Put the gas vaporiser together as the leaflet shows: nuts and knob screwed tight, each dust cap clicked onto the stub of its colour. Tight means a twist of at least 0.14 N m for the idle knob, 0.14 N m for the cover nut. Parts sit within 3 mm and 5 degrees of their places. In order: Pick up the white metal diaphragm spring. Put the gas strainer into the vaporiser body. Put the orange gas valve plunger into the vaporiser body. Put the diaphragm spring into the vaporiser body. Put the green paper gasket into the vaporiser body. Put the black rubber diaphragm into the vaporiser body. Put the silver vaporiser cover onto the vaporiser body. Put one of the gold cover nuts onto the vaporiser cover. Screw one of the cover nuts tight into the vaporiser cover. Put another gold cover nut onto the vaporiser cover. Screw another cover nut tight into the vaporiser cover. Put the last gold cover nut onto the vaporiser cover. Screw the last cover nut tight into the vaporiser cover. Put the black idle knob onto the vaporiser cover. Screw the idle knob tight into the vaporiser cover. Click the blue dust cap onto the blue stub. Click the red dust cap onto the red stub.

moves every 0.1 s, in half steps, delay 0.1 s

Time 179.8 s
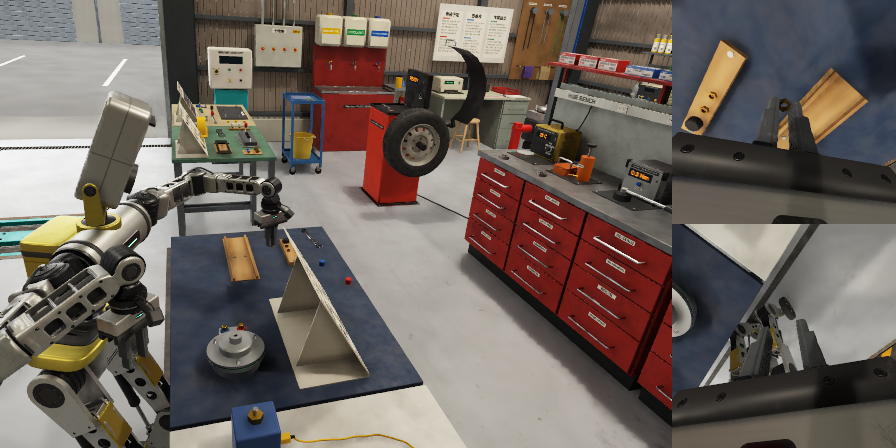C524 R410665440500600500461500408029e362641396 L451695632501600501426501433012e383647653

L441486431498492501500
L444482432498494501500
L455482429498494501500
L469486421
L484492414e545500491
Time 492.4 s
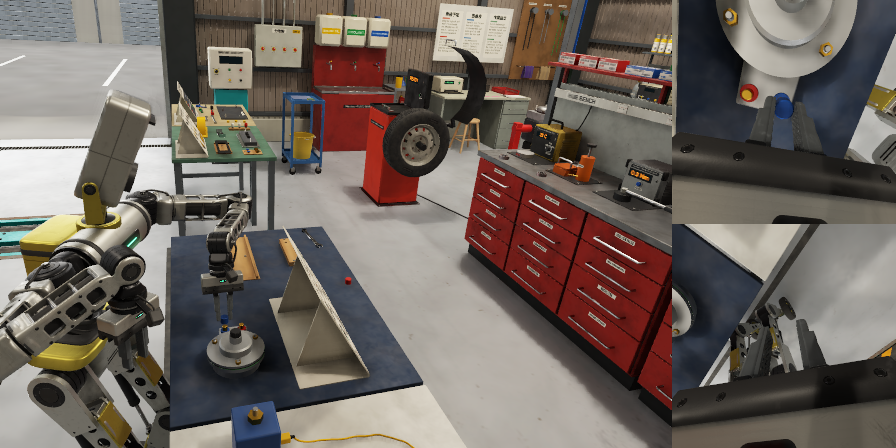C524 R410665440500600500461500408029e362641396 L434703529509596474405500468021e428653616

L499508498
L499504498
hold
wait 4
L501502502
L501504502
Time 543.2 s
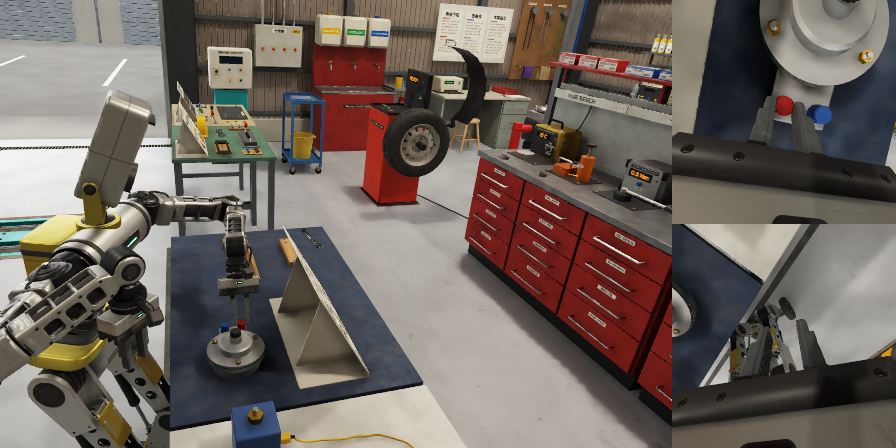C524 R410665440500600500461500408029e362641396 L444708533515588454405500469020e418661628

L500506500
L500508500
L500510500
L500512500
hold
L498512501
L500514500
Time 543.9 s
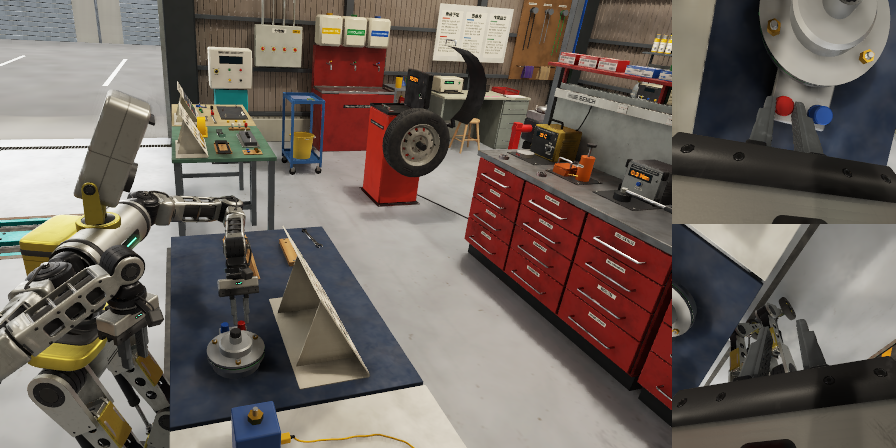C524 R409665440500600500461500408029e362641396 L444709533515587454405500469020e418661628

L500516500
L500518500
hold
L499520503
hold
hold
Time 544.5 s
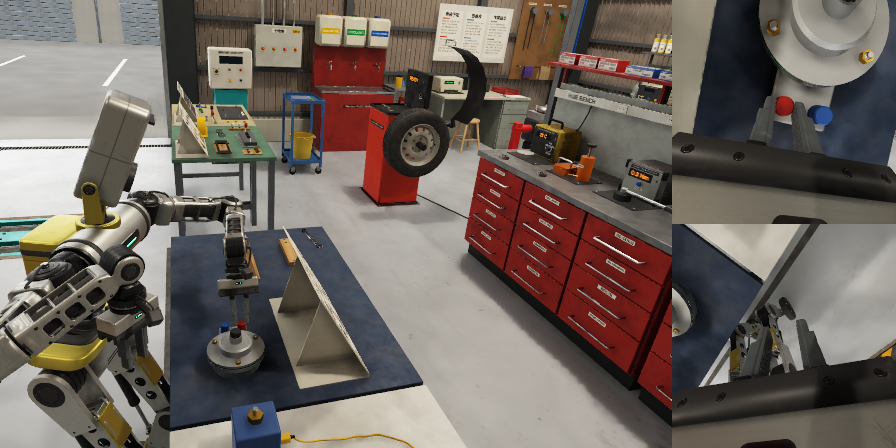C524 R409665440500600500461500408029e362641396 L444709533516587453405500469020e418661629

L501516502
L501512502
L501508502
L500506500
L500504500
L500502500
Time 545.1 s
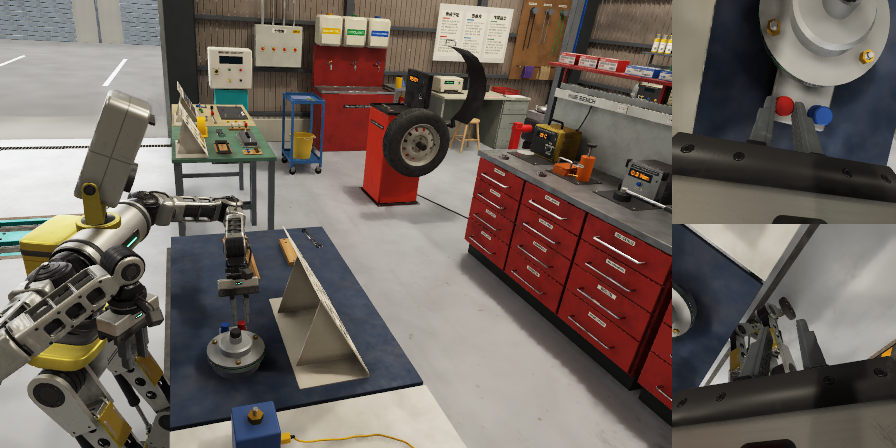C524 R409665440500600500461500408029e362641396 L444709533515587454405500469020e418661628

hold
hold
hold
L500500500
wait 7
L498498501
hold
hold
hold
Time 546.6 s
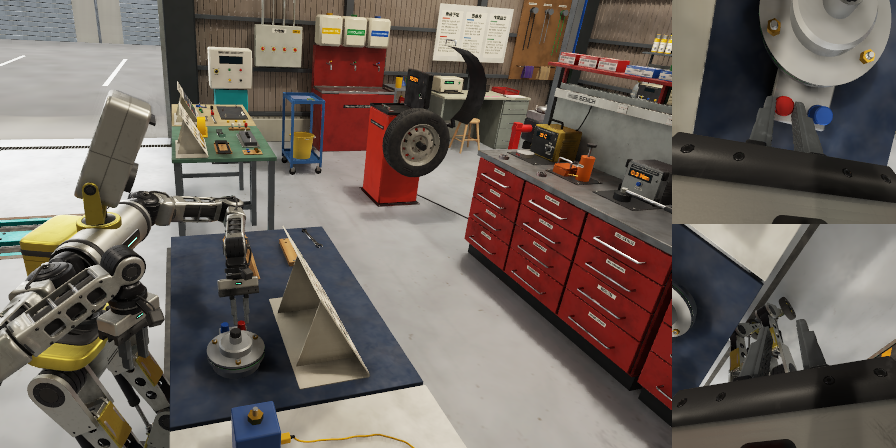C524 R410665440500600500461500408029e362641396 L444709533515588455405501469020e418661628

hold
hold
L498496501
hold
L500500500
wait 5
L498500501498500501515
L498500501498500501512
hold
hold
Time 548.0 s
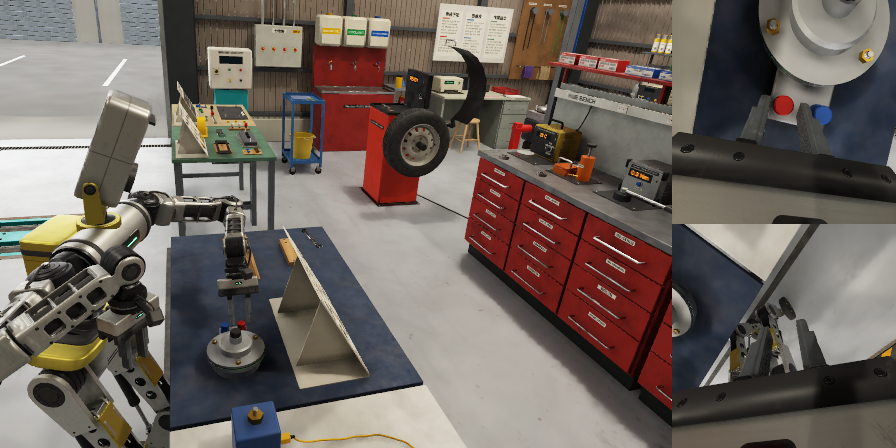C524 R410665440500600500461500408029e362641396 L444709533515587454405500469032e418661628

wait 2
L501496502
L501484502
L500472500500500500528
L497458499503500501500
L495450503
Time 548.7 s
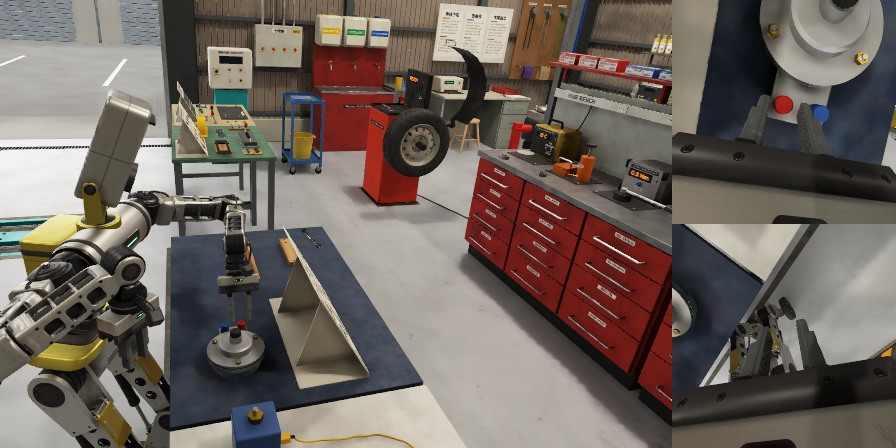C524 R410665440500600500461500408029e362641396 L444705533515587454405500469047e418660629

L488448508508500503500
L483450515511500504500
L479450517513500504500
L479450520513500504500
L479450520513500504500
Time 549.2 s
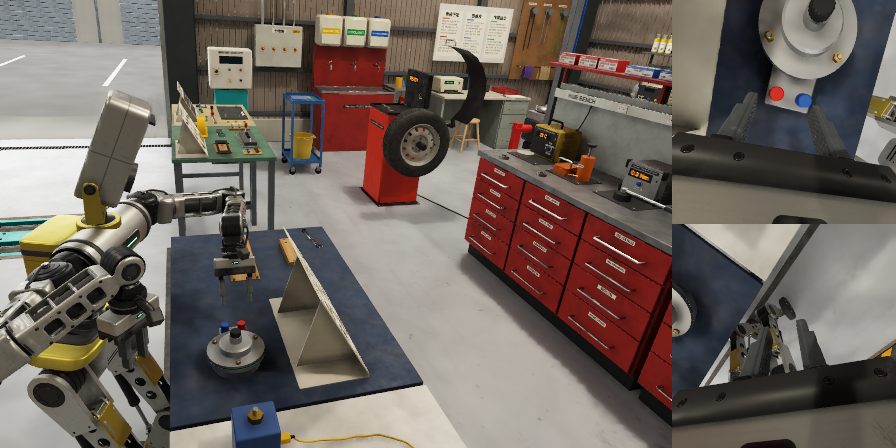C524 R410665440500600500461500408029e362641396 L441692536513591461405500469060e420652628

L479450520513500504500
L479450521513500504500
L481454521512500505500
L487462518509500504500
L492474511508500503500
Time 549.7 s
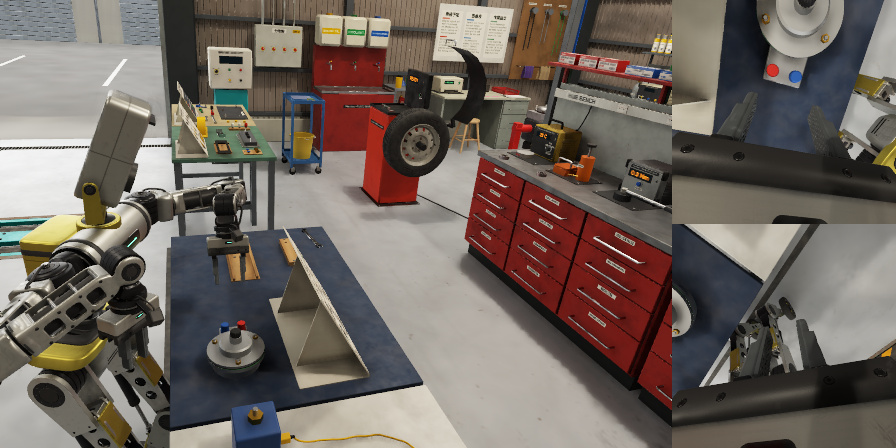C524 R410665440500600500461500408029e362641396 L435678542509596472405500469060e422643627

L496488506
hold
hold
hold
hold
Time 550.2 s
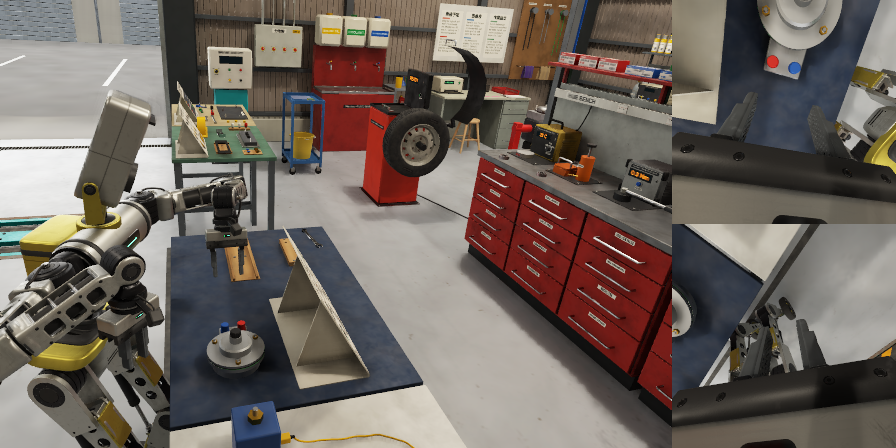C524 R410665440500600500461500408029e362641396 L434675543508597475405500469060e422641626

hold
hold
hold
hold
hold
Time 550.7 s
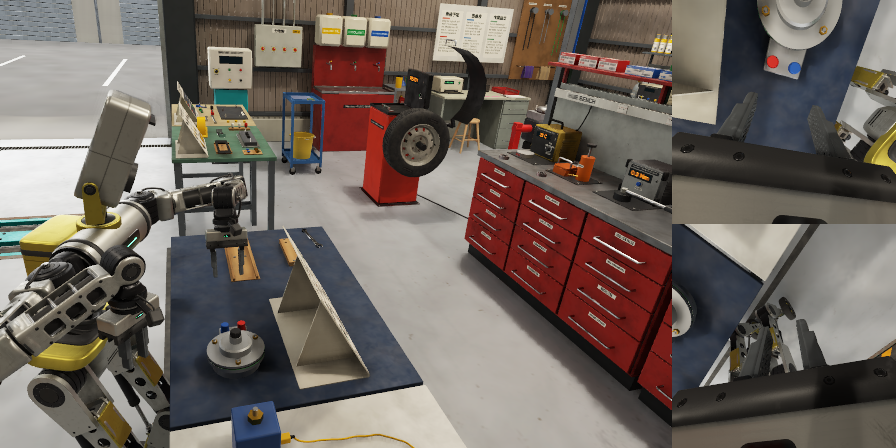C524 R410665440500600500461500408029e362641396 L434675543508597475405500469060e422641626

done
